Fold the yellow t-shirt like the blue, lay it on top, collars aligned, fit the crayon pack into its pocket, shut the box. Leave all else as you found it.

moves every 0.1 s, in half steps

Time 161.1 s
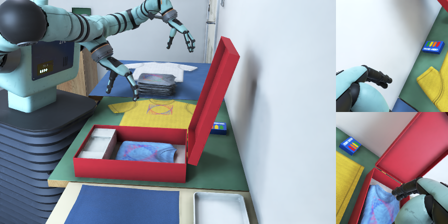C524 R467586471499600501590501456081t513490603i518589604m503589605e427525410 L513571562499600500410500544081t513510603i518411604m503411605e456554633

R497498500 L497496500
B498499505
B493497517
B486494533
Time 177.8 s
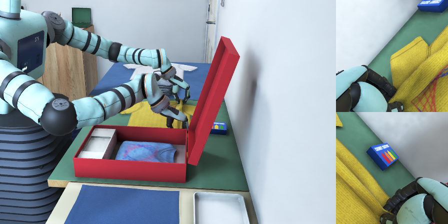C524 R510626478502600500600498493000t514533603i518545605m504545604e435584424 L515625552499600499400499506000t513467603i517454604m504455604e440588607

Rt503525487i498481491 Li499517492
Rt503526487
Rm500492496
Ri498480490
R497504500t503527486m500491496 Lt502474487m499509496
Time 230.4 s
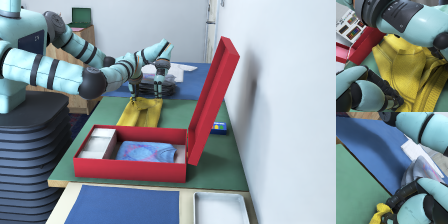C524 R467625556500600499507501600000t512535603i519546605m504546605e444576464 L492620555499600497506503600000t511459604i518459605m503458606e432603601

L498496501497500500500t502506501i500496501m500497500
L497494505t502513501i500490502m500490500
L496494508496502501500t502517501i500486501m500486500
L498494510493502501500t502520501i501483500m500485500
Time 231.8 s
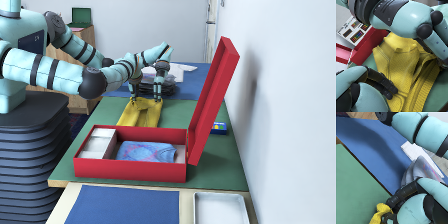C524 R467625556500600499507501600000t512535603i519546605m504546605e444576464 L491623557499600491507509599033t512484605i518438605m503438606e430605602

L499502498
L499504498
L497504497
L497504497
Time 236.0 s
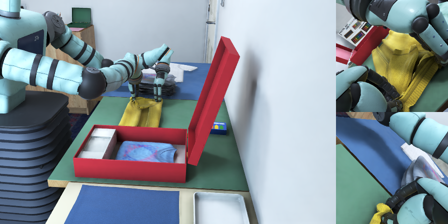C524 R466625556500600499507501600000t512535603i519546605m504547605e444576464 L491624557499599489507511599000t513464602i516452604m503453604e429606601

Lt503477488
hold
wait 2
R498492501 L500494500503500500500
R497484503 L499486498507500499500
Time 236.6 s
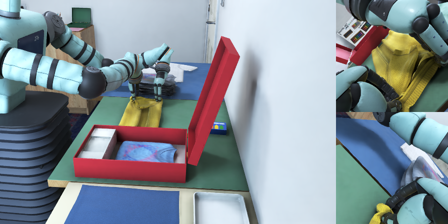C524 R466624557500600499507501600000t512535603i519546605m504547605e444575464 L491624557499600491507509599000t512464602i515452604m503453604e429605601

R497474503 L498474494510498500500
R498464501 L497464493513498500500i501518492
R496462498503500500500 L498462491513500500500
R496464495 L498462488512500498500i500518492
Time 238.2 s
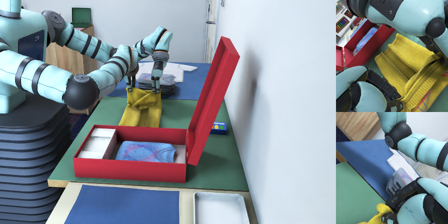C524 R465608538501599516507484599000t512535603i519546605m505547605e444573440 L490607536500599517506483598000t513465603i517453605m503455604e443591594

R496496463506500501500 L496496463506500498500
R496496463504500499500 L494496464504500499500
R496496463504500499500 L492498465504500499500i498520490m502508496e508498465
R495498465506500501500 L492498465504500499500e505500465
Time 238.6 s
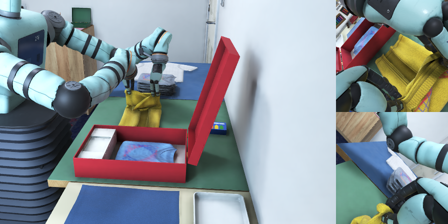C524 R465607530501598520507480598000t512536603i519546605m505547605e440575431 L490607528500598521506479598000t514465603i518453605m502457604e445590588

R495498465506500501500 L492496465504500499500e508496468
R495498465504500499500 L494498467504500499500
R494498467504500499500 L497498467504500499500
R494498467504500499500 L498498466504500499500
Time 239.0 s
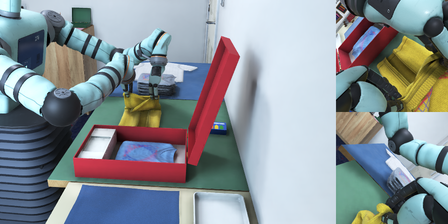C524 R464608523502597524507476597000t512536603i519546605m505547605e436577423 L489607521501597525506475597000t514465603i518453605m503457604e447589582

R494500474503500500500 L496500473504500499500
R495500481503498500500 L495498481
L497498493
L496498498
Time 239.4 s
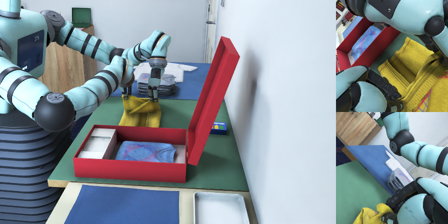C524 R464608519502597526506474596000t512536603i519546605m505547605e434578419 L489608517501596526506474596000t514465603i518453605m503457604e448588578

R498498501
hold
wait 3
R497498503
hold
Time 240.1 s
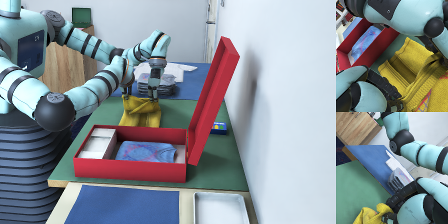C524 R464608519502597525506475597000t512536603i519546605m505547605e434578419 L489608517501597526506474596000t514465603i518453605m503457604e448588578

hold
hold
R498498494 L498498494503500500500
R499498486503500500500 L499498486
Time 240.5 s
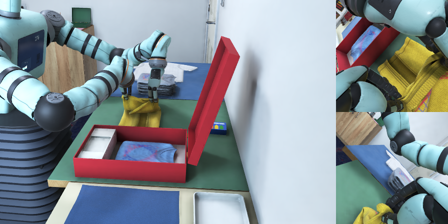C524 R464608518502597526506474596000t512536603i519546605m505547605e433578419 L489608516500596527506473596000t514465603i518453605m503457604e448587578

R498500476 L498498478503500497500
R498502468504502499500 L497498471506500498500
R498502468504500499500 L496500470
R496504470506500501500 L497502471504500499500
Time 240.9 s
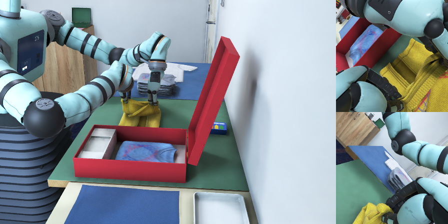C524 R464609512502596529506471596000t512536603i519546605m505547605e429579414 L489609510501595531506469595000t514465603i518453605m503457604e449586572

R497506471506500501500 L497504471504500499500
R497506471504500499500 L496504473504500499500
R497506471504500499500 L496502473503502497500e497498464
R496508473 L496502473503500497500e497496464
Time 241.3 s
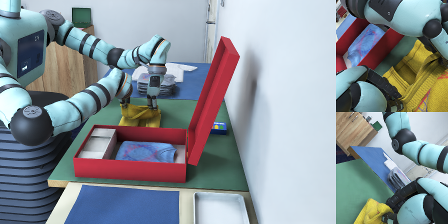C524 R464611505502594533507467594000t512536603i519546605m505547605e424582409 L489610503502594534506466594000t514465603i518453605m503457604e449584565

R496510473504500499500 L496506473506500498500e502486473
R497510474504500499500 L497508474506500498500e505478478
R497512477506500501500 L496510475504500499500
R497514477506500501500 L495512478504500499500
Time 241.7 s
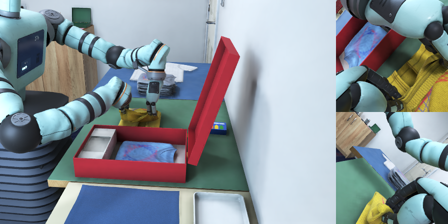C524 R464614499502593537507463593000t512536603i519546605m505547605e419584405 L489613497502592538506462592000t514465603i518454605m503457604e449581560

R496516475504500499500 L495516478504500499500
R495516478504500499500 L495514478504500499500
R495514484 L493510482
R497510490503500500500 L494508489502500499500
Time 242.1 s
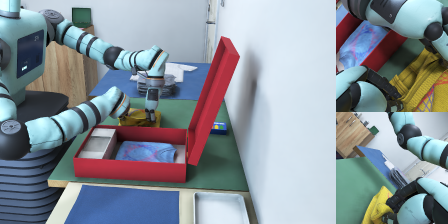C524 R463618495502592539507461592000t512536602i519546605m505547605e414587403 L488616493502591541506459591000t514465603i518454605m503457604e448580554

R499504496
L498498501
R497496503
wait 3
L498496504
R498496504
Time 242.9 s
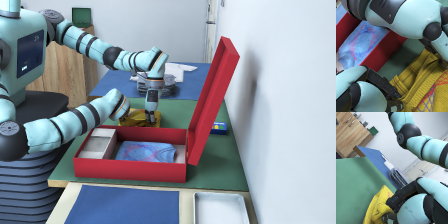C524 R463619494502592540507460591000t512536602i519546605m505547605e413588402 L488617492502591541506459591000t514465603i518454605m503457604e448581554

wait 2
R498498501
hold
R499498498 L497498503
R499498496 L496500498
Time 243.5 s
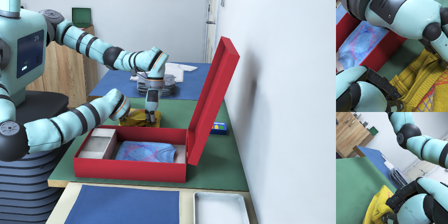C524 R463619494502592540507460591000t512536602i519546605m505547605e413588402 L488617492502591541506459591000t514465603i518454605m503457604e448581554

R498500494 L495500494
R497500493499498498500 L497500493
R498500491 L497502493
R498500491 L495502494
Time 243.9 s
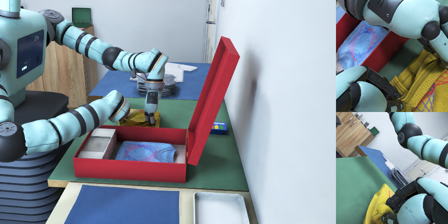C524 R463619492502592540506460592000t512536602i519546605m505547605e412588402 L488618490502591541506459591000t514465603i518454605m503457604e447580552

L496500495
R497498500
hold
hold
hold
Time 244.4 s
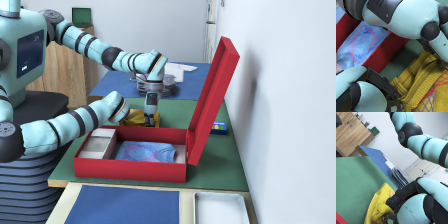C524 R463620491502592540506460592000t512536602i519546605m505547605e411588401 L488618490502591541506459591000t514465603i518454605m503457604e447580551

R498496501t504522488i497482491m499491495 L498496501497500500500t503475487i498519491m501507497
R497494500497500500500t502511495i498491496m499498498 L497496500496500501500t501488494i499509496m501500499
Rt501493501i499505500m499507500 L497496500496500501500t499506500i499495499m500490501
R497494503497500500500t501485502i499512500m500512501 Lt499515501i500488500m500488501
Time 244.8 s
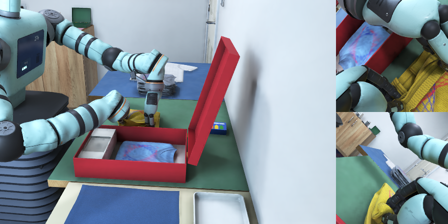C524 R463619491502592538506462592004t512533603i518549605m503550605e412587401 L488618489502592539506461592003t513467603i518451605m503451605e447581551

R497494500497500500500t501483502i499513500m500512501 L498496501497500500500t499517501i500487500m500486500
R497494500497500500500m500507500 L498496501496500501500m500492500
Rt500495500i500503500m500502500 Lt500505500i500497500
Rt500499500 L497496503
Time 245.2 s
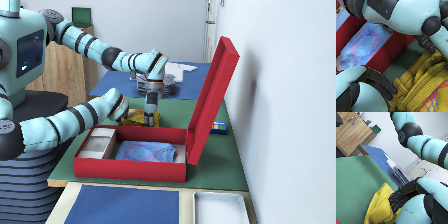C524 R463619490502593537506463593027t513519604i518559605m503559605e412586401 L488618489502593537506463593028t513481604i518441605m503441605e447581552

Lt500499500i500501500
Lm500501500
hold
R498494501497500500500 L498494501497500500500
R499488498493502501500 L499486498494500499500
R500480497488502502500 L497478497490500500500
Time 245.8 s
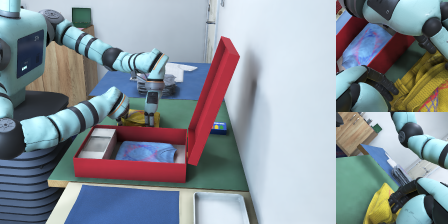C524 R463618490503594535506465594027t513519604i518559605m503559605e413585400 L488617488502593535506464593026t513480604i518441605m503442605e447581552

R502472499481502502500 L497470497483500501500
R500466500478506502500 L499466498480502501500
R498464501480512503500 L497466503480502501500
R497464505480516503500 L497468505481502502500
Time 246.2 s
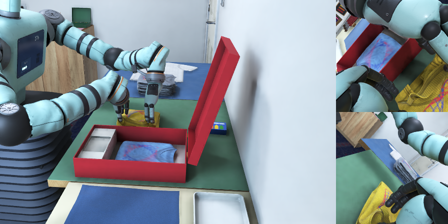C524 R464612489502598521512479597027t513519604i518559605m503559605e417575400 L488611487502597522507478597026t513480604i518441605m503442605e448582556

R495464507480516503500 L499470508480504503500e508500527
R495466507483514504500 L499472511481504502500e509496531
R495472507487512503500 L498478514486502501500e504500525
R494480505491508502500 L499484511490500500500
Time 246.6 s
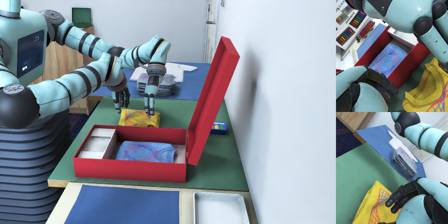C524 R463605489501600506524493597027t513519604i518559605m503559605e422565401 L488605489501600508509492599026t513480604i518441605m503442605e449583563

hold
R498496501
hold
hold
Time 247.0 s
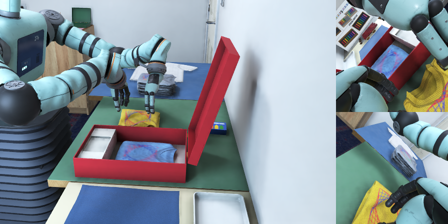C524 R463604489501600506524494597027t513519604i518559605m503559605e422565401 L488605489501600507509493599026t513480604i518441605m503442605e449583563

hold
R497496500t500499500i500501500m500501500 L495496504500502500500t500502500i500499500m500498500
R498494488497506500500t500494500i500506500m500507500 L490500510498502501500t500507500i500493500m500492500
R502490473497514500500t500488500i500512500m500512500 L485502517497504503500t500513500i500487500m500487500
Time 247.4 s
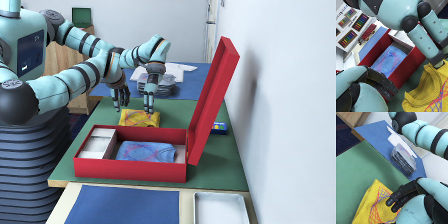C524 R463604487501600505528495596034t513516604i518562605m503563605e422564400 L487605490500600507510494599034t513484604i518437605m503437605e449584564

R505486458496522501500t500484500i500516500m500516500 L479504525496506501500t500516500i500484500m500484500
R507484448494528502500t500486500i500513500m500513500 L474506531496508501500t500515500i500486500m500486500
R507482448494530502500i500508500 L474508531494508502500
R507482451494530502500 L476508527494508502500
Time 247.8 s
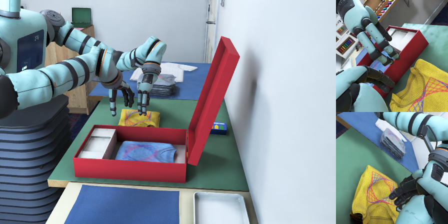C524 R465601476501600501547499588064t513501605i518577605m503577606e415558394 L482607496500600502516498599066t513500604i518422605m503421605e447589571

R509484457497530503500 L479510522496506501500
R511486463498530501500 L484510518497504503500
R512488467497530500500 L487510516498504501500
R512490470497530500500 L488510514
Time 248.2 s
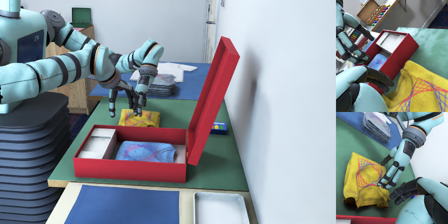C524 R468598467500600500567501575065t513500604i518578605m503578606e410553391 L478610499500600500519500598068t513501604i518421605m503421605e445593576

R510492471500530500500 L489510512
R512492473500532500500 L490512510
R516492475500532500500 L492514509500502500500
R519494479499530498500 L493518508
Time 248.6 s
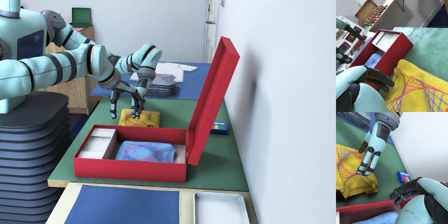C524 R471597461499600500583501556065t513500604i518578605m503578606e407551389 L477614501500600500520500598068t513501604i518421605m503421605e443595578

R523496484499530498500 L495524504
R524496486500530500500 L497526503
R518496488500524500500 L500524503
R514496492499516498500 L500518503
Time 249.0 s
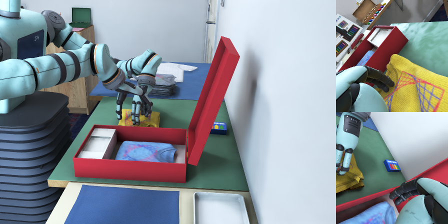C524 R477597458499600500592501539065t513500604i518578605m503578606e409551390 L477620501499600500520500598068t513501604i518421605m503421605e441599578

R506496498499508498500 L497508503500500500500
L497500503
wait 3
L498498501
hold
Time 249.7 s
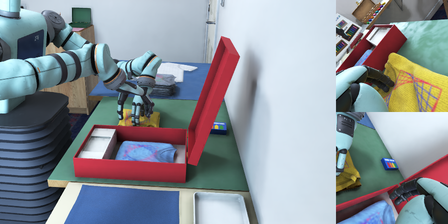C524 R477597457500600500593500537065t513500604i518578605m503578606e409551390 L477621501499600501520500598068t513501604i518421605m503421605e441599578

L498500501
hold
R498496501
L497498503
L497500503
